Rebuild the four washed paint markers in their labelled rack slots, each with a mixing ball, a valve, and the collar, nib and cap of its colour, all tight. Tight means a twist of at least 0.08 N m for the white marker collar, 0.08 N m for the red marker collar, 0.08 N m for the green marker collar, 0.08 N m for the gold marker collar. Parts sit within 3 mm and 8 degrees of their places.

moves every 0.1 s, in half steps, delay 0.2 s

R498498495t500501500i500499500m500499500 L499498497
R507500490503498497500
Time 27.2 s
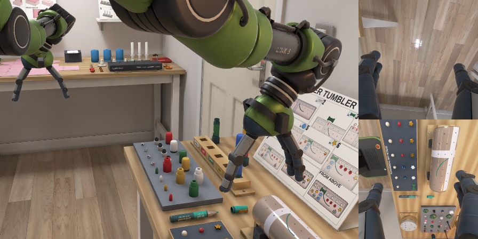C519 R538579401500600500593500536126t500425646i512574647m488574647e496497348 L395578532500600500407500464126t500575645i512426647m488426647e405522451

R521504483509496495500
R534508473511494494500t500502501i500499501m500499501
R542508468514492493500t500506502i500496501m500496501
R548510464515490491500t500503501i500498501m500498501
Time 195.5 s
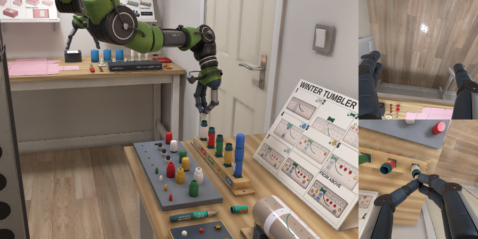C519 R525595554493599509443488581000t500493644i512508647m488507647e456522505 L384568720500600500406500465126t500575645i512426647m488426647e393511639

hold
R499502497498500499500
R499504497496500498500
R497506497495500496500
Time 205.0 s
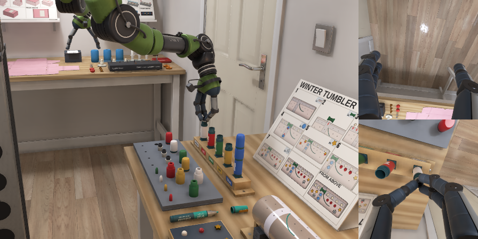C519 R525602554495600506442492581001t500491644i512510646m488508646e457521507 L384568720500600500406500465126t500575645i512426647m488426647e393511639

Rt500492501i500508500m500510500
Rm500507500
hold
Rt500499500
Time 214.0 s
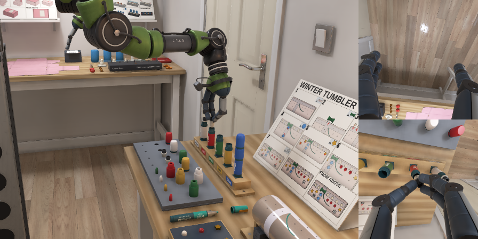C519 R530596537491598516450482585002t500490644i512509646m488509646e454525496 L384568720500600500406500465126t500575645i512426647m488426647e393511639

R497506497
R499506497
R499508497
R499506497
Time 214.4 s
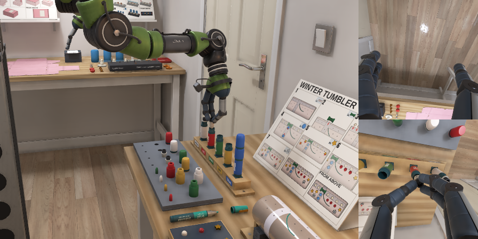C519 R530597537491598516450482585002t500490644i512509646m488509646e454525496 L384568720500600500406500465126t500575645i512426647m488426647e393511639

hold
hold
R499500497
hold
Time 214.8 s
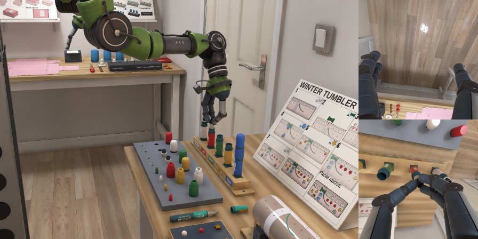C519 R530598537491598516450482585002t500490644i512509646m488509646e454525496 L384568720500600500406500465126t500575645i512426647m488426647e393511639

hold
R499502497
R499506497
R499510497
R501514498
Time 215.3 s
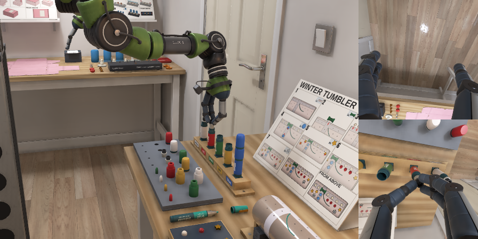C519 R530599537491598516450482585002t500490644i512509646m488509646e454525496 L384568720500600500406500465126t500575645i512426647m488426647e393511639

R499514497
R499514497
R499512497
R499510497
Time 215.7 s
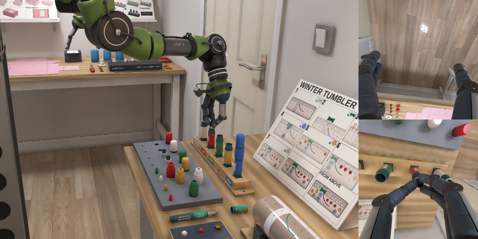C519 R530601537491598516450482585002t500490644i512509646m488509646e455525497 L384568720500600500406500465126t500575645i512426647m488426647e393511639

R499506497
hold
hold
hold
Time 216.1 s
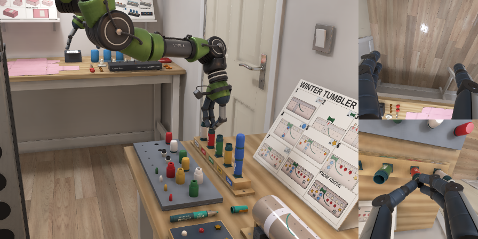C519 R530602537491598516450482585002t500490644i512509646m488509646e455525497 L384568720500600500406500465126t500575645i512426647m488426647e393511639

hold
hold
hold
hold
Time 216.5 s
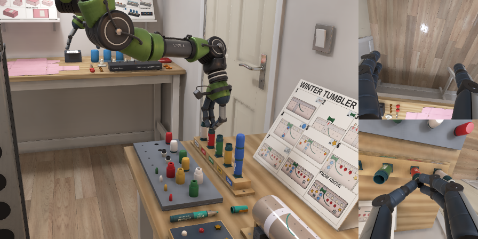C519 R530602537492598516450482585002t500490644i512510646m488509646e455525497 L384568720500600500406500465126t500575645i512426647m488426647e393511639

hold
hold
hold
hold
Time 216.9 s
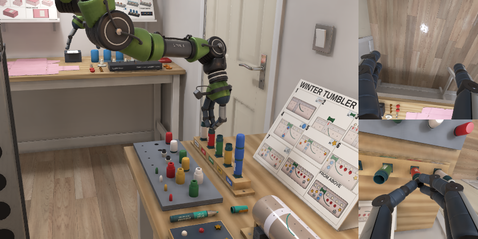C519 R530602537492598516450482585002t500490644i512510646m488509646e455525497 L384568720500600500406500465126t500575645i512426647m488426647e393511639

hold
hold
hold
hold
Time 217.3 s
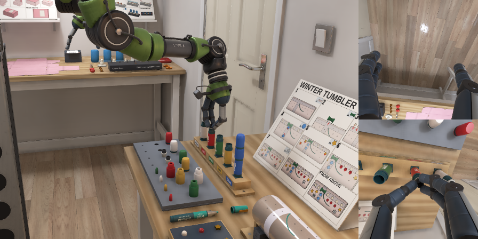C519 R530602537492598516450482585002t500490644i512510646m488509646e455525497 L384568720500600500406500465126t500575645i512426647m488426647e393511639

hold
hold
hold
hold
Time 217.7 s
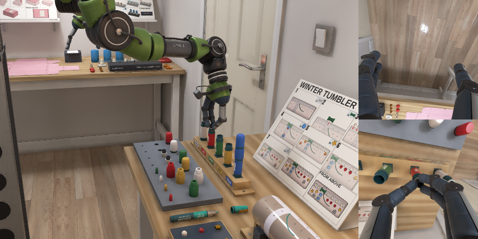C519 R530602537492598516450482585002t500490644i512510646m488509646e455525497 L384568720500600500406500465126t500575645i512426647m488426647e393511639

hold
R497506497
R497508497
Ri500492497m500494498
R497508497
hold
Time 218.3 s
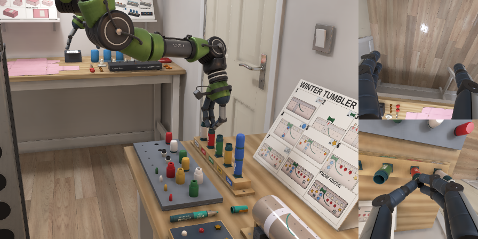C519 R530603537492598516450482585002t500490644i512510646m488509646e455525497 L384568720500600500406500465126t500575645i512426647m488426647e393511639

hold
R497502497
R497498497t500503499i500493497m500495498
Rt500501499i500498499m500498499
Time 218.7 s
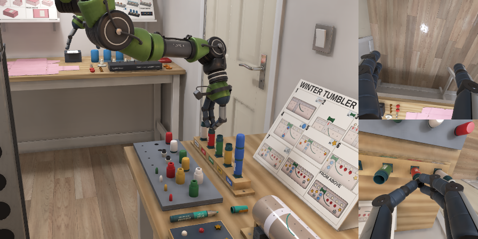C519 R530603537492598516450482585002t500491644i512510646m488510646e455525497 L384568720500600500406500465126t500575645i512426647m488426647e393511639

Rt500499500i500501500m500501500
Rt500498500i500502500m500502500
Rt500497500i500504500m500504500
Rt500495500i500505500m500505500
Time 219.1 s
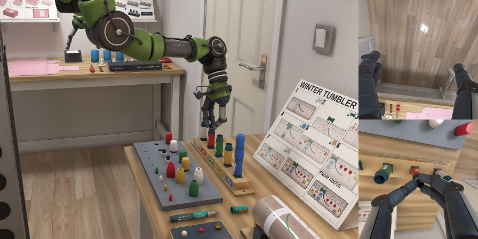C519 R530602537491598516450482585004t500490644i512511646m488511646e455525497 L384568720500600500406500465126t500575645i512426647m488426647e393511639

R499498497t500491501i500508500m500508500
Rt500493501i500506500m500506500
hold
Rt500498501
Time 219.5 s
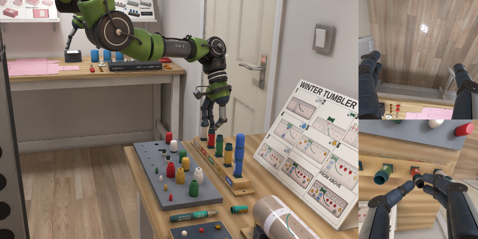C519 R530602537491598516450482585016t500483644i512516646m488516646e455525497 L384568720500600500406500465126t500575645i512426647m488426647e393511639

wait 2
R499488497
R496478498m500500501
R493468497
R483464493
